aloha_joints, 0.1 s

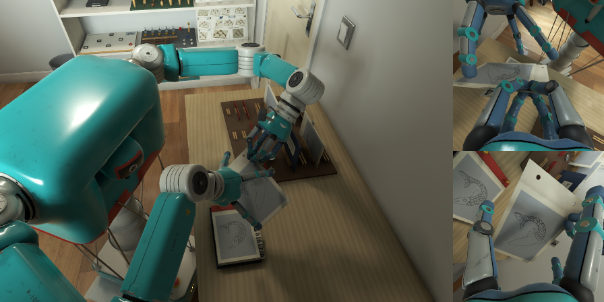R joints 79 41 -57 121 63 -67 61, 436 20 980, 38 59 -71, 67 35 65, 126, tips 0 -73 124, 96 0 109, 0 72 123, -96 0 108. L joints 76 50 -50 90 127 -88 70, 432 106 999, -38 -60 -71, -86 -4 50, 2, tips 0 7 122, 8 0 122, 0 -8 122, -8 0 122. Torso joints 362. Base. Camera 526 -369 1549, -22 64 -74, 94 33 0
[1.325, 0.878, -0.877, 1.569, 2.213, -1.527, 1.227, 0.02, 0.000, 0.007, 0.122, 0.008, 0.000, 0.122, 0.000, -0.008, 0.122, -0.008, 0.000, 0.122, 1.374, 0.714, -0.990, 2.107, 1.106, -1.167, 1.071, 1.00, 0.000, -0.073, 0.124, 0.096, 0.000, 0.109, 0.000, 0.072, 0.123, -0.096, 0.000, 0.108, 0.362, 0.000, 0.000, 0.000]

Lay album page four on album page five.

[1.324, 0.879, -0.876, 1.570, 2.214, -1.527, 1.225, 0.00, 0.000, -0.014, 0.105, -0.023, 0.000, 0.095, 0.000, 0.023, 0.095, 0.024, 0.000, 0.095, 1.374, 0.709, -0.992, 2.094, 1.110, -1.164, 1.063, 1.00, 0.000, -0.073, 0.124, 0.095, 0.000, 0.109, 0.000, 0.072, 0.123, -0.096, 0.000, 0.108, 0.362, 0.000, 0.000, 0.000]
